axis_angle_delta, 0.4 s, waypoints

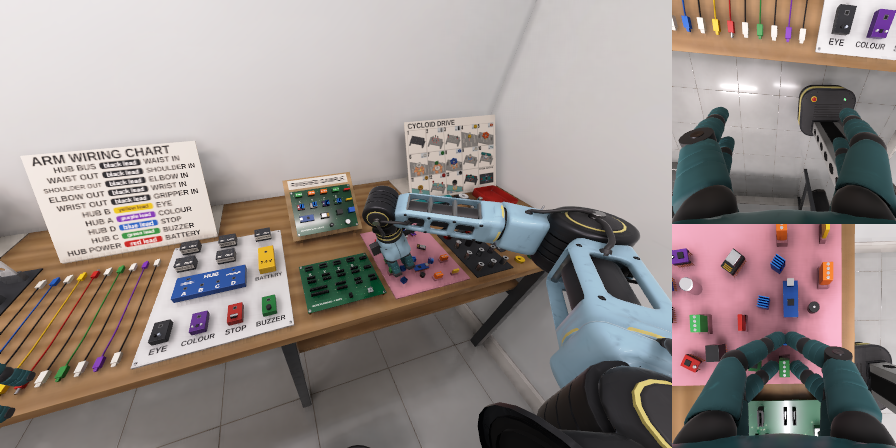R 444 -330 833, -3 -37 -93, -100 9 0, 0, tips 19 -6 131, 19 8 131, -19 14 131, -19 -13 131. L 333 359 991, 0 0 -100, 0 -100 0, 112, tips 19 66 131, 19 -66 131, -19 -66 131, -19 66 131. Base. Camera 133 -30 1302, 72 -27 -63, -35 -94 0

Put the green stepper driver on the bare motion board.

right position: -3.2 -1.8 2.2; thumb: 0.0 0.6 -0.3; index: 0.0 -0.9 -0.4; middle: 0.0 -1.1 -0.4; ring: 0.0 1.0 -0.4
left rotation: 0.32 -0.94 -0.07 0.1
base: 0.0 0.0 0.0
